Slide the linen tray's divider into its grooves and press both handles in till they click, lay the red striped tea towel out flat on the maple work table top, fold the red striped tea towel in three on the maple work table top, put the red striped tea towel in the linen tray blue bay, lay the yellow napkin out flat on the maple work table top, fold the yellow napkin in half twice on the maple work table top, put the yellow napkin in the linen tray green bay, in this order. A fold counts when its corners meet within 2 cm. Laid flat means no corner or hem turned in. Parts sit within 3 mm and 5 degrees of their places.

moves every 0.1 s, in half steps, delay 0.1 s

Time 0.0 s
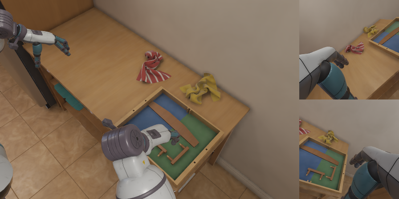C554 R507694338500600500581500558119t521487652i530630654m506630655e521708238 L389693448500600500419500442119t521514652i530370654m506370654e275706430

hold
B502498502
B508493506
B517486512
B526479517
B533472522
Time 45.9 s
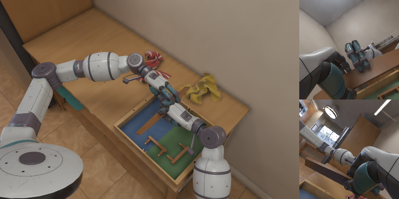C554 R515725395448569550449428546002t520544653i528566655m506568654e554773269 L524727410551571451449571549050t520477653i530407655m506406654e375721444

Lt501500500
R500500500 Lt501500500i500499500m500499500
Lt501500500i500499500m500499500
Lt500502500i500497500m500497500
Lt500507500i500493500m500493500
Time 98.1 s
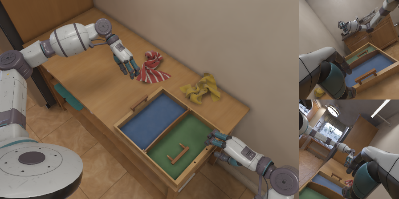C554 R562709347454577544444436553040t521528653i530588655m506588655e564754236 L473728458523595480429530563040t521473653i530412655m506412654e346698440

L493494505503494503500e493484499
L492492507503494503500
L490490508506494504500e490478496
L492486507506494504500
L490488508506492504500e488478492
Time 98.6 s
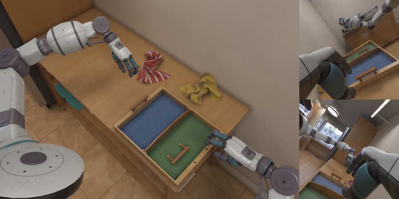C554 R562709347454577544444436553040t521528653i530588655m506588655e565755236 L471726459521597484425526561040t521473653i530412655m506412654e344695439

L488494509505492502500
R501500502e501498497 L487490512505492502500e484476491
L487492512506492504500
L487486512506490504500e486472491
L485486510506490504500
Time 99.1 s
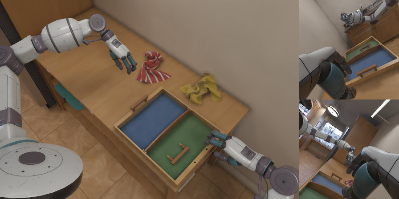C554 R562709347454577544444436553040t521528653i530588655m506588655e564754235 L468723462519598490420521557040t521473653i530412655m506412654e341690438

L483486511506490504500e480476489
L481486512506490504500
L482486514508490503500e480476489
L480488514507488501500
L480486514507488501500e477476486
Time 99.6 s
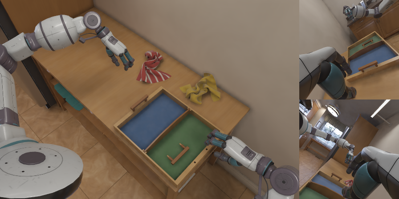C554 R562709347454577544444436553040t521528653i530588655m506588655e564753235 L464720466517599498414515549040t521473653i530412655m506412654e335683435

L476490516505488502500
L476486516505488502500e476476484
L475486514505486502500
L473486513505486502500e471478481
L467490515503484503500
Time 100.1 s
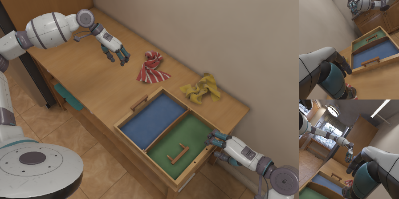C554 R562709347454577544444436553040t521528653i530588655m506588655e564754235 L457717470515599504409512540040t521473653i530412655m506412654e329679431

L463490515501484502500e466486479
L458494515500484500500e463492478
L458494515500484500500
L458496513498484501500e466500479
L459498510498484501500e466498479
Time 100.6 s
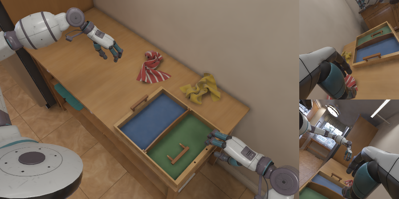C554 R562709347454577545444436553040t521528653i530588655m506588655e564754235 L448715473514599506405511528040t521473653i530412655m506412654e322677427

L461498509497484499500e466500479
L462500509497484499500e466504479
L462504509496484500500e468508480
L466504507495484498500e468510480
L467506504495484498500
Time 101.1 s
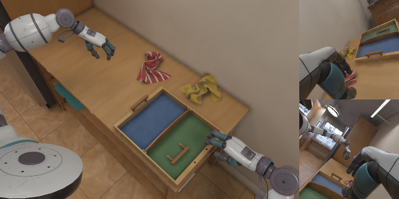C554 R562709347454577545444436553040t521528653i530588655m506588655e564754235 L438715476514599505402513512040t521473653i530412655m506412654e311679421

L469508504495484498500e468516480
L470510501494486496500e471516481
L475508502494486496500
L478512498494486496500e474522484
L482514499491486495500
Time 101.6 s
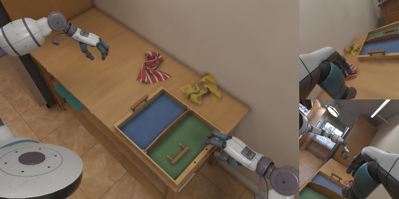C554 R562709347454577545444436553040t521528653i530588655m506588655e564754235 L431718476517599502401517499040t521473653i530412655m506412654e304684416

L485512495491488495500e480522487
L490516496491490495500e483526490
L493514492491490495500e483526490
L495522487487490494500e484536491
L496530480480490493500e487548494
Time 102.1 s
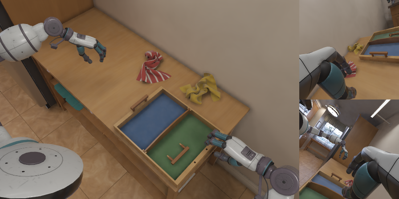C554 R562709347454577544444436553040t521528653i530588655m506588655e564754235 L429721474521598496403521489040t521473653i530412655m506412654e300690414

L497540477476494494500
L501540480480498493500
L506538483486502493500e501572504
Re500498500 L513536484491506493500e509570507
L519530484491508495500e518562512
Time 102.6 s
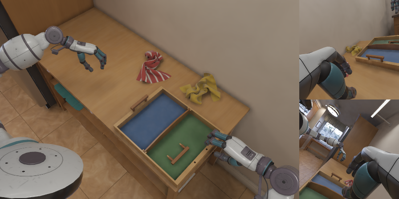C554 R562709347454577544444436553040t521528653i530588655m506588655e565754235 L429730469527594482405524482040t521473653i530412655m506412654e299706414

L529530482493510494500
L537532479493510494500
L541526479496512495500e535562518
L546520475496512495500
L553516472496514495500e546552524
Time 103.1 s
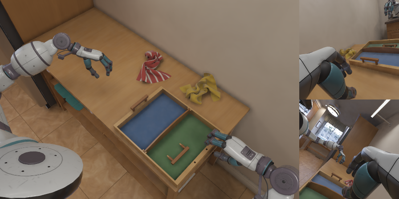C554 R562709347454577544444436553040t521528653i530588655m506588655e564754235 L438737464530592475405528490040t521473653i530412655m506412654e305722417

L557516471497514497500
L561510469497516497500e554544528
L564506466499516496500
L565504463500516496500e559532528
L568500460501518497500e562528527
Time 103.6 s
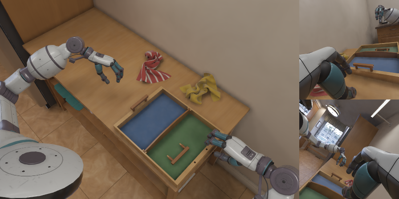C554 R562709347454577544444436553040t521528653i530588655m506588655e565754236 L454740454528590468405531503040t521473653i530412655m506412654e321736425

L568496460502518499500e565520528
L569492457504518499500
L566492456504518499500e566514525
L566488454504518499500
L564484455504518500500e566500525
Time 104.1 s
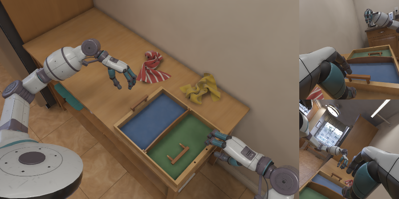C554 R562709347454577544444436553040t521528653i530588655m506588655e564754235 L469738445524591467407531518040t521473653i530412655m506412654e335740431

L562484451506518500500e566498525
L561480454508518499500e565490523
L558482451509516501500
L556480452507516501500e566488521
L553480451508516503500
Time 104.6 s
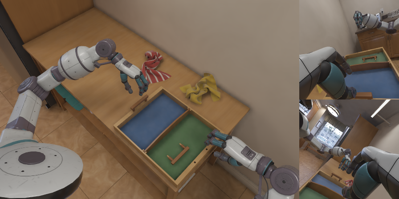C554 R562709347454577544444436553040t521528653i530588655m506588655e564753235 L484734433518593469410529533040t521473653i530412655m506412654e352739437

L550478454510516503500e563480518
L549478455512516502500e560476515
L543480457511514500500
L540480456510514503500e554476511
L539482457510514503500
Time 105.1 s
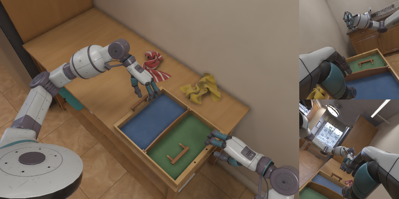C554 R562709347454577544444436553040t521528653i530588655m506588655e564754235 L497729420512596476416523549040t521473653i530412655m506412654e371734441

L536480460510512503500e549470510
L532484461510512503500
L530482462510512503500e543470506
L528482463512510502500
L525484466512510502500e538470504
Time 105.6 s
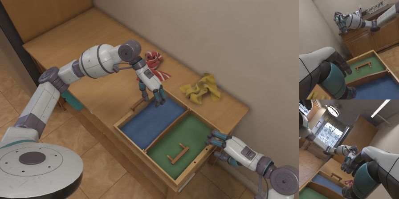C554 R562709347454577544444436553040t521528653i530588655m506588655e564754235 L504725412507598482421517559040t521473653i530412655m506412654e381728443

L522486468510510503500
L521486472508508503500e534472504
L519488473507506501500
L516488476509506501500e526474500
L514490477509508501500
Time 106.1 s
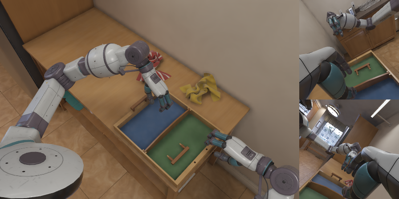C554 R562709347454577544444436553040t521528653i530588655m506588655e565754236 L510722404504599490425510565040t521473653i530412655m506412654e390721444

L513490480507506501500
L512496482505504502500e520482501
L509494486505504502500
L508492488504504500500
L506494489504504500500
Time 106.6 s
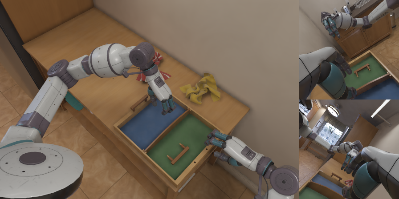C554 R562709347454577544444436553040t521528653i530588655m506588655e565754235 L512720400502600496428505569040t521473653i530412655m506412654e396716444

L505496491
L503498492503502501500
Le502490499
L501500497
hold
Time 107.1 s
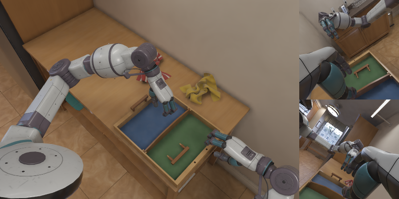C554 R562709347454577544444436553040t521528653i530588655m506588655e564753235 L513719398502600498429503570040t521473653i530412655m506412654e398714443

hold
hold
L510510492t500497500i500502500m500502500
L520522481m500501500
L535540464t501491499i500506499m500502500
L547554455t500498500i500501500m500502500
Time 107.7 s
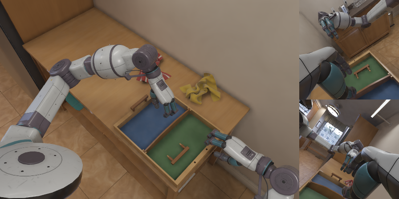C554 R562709347454577544444436553040t521528653i530588655m506588655e564754235 L515721397502600498429503570037t521471653i530413655m506413654e400715443

L555560448t500495499i500504499
L555560450t499503500i500498500e547522488
L555560450i500499500
L553560451
L553560449
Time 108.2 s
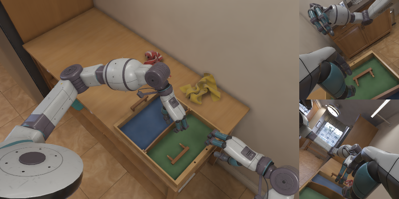C554 R562709347454577544444436553040t521528653i530588655m506588655e565754235 L528735385501600498429502570033t521468653i530416654m506415654e412721440

L553558449
L544560454
L533560465e526524485
L521560477
L512558487
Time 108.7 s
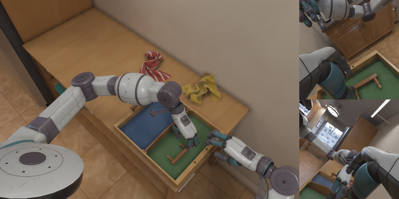C554 R562709347454577544444436553040t521528653i530588655m506588655e565754235 L540750373501600498429502570034t521469653i530415654m506415654e423728435

L506554493
L505550496
L504544499
L503538501
L503534501
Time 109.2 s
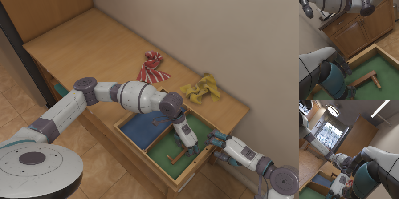C554 R562709347454577544444436553040t521528653i530588655m506588655e565754235 L542764371502600498429503570034t521469653i530415654m506415654e423736433

L502532499
L500526500e496506500
L500518500
hold
L500502500
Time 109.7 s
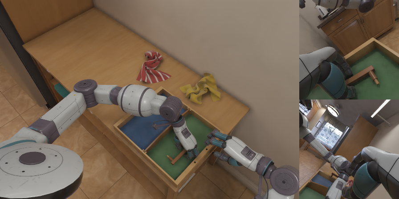C554 R562709347454577544444436553040t521528653i530588655m506588655e564754235 L542771371502600498429503570034t521469653i530415654m506415654e422738432

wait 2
Lt500497500i500502500m500503500
Lt500496500i500504500m500505500
hold
Lt500496500i500504500m500505500
Lt500496500i500504500m500505500
